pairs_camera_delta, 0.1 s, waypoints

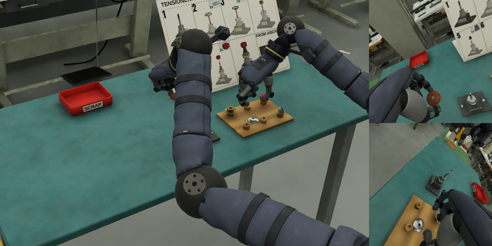R 194 -51 1451, -2 82 57, -86 27 -42, 27, tips 16 18 106, 16 76 107, 6 43 74, -10 40 66, -22 39 60. L -20 -68 1276, 10 73 67, 67 45 -59, 17, tips 15 -25 125, 15 -68 125, 6 -45 64, -10 -42 58, -22 -42 52. Base. Camera 852, 3 -82 -58

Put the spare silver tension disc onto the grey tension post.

R: position x=+0 y=+5 z=+4 rotation rx=+0.1 ry=+0.2 rz=+0.1 grip=+1 thumb thumb_x=+0 thumb_y=+0 thumb_z=+0 index index_x=+0 index_y=+0 index_z=+0 middle middle_x=+0 middle_y=+0 middle_z=-1 ring ring_x=+0 ring_y=+0 ring_z=+0 little little_x=+1 little_y=+0 little_z=+0 | L: position x=-41 y=+13 z=-26 grip=-15 thumb thumb_x=+0 thumb_y=-8 thumb_z=-2 index index_x=+1 index_y=+8 index_z=-2 middle middle_x=+0 middle_y=+0 middle_z=+0 ring ring_x=+0 ring_y=+0 ring_z=+0 little little_x=+1 little_y=+1 little_z=+1
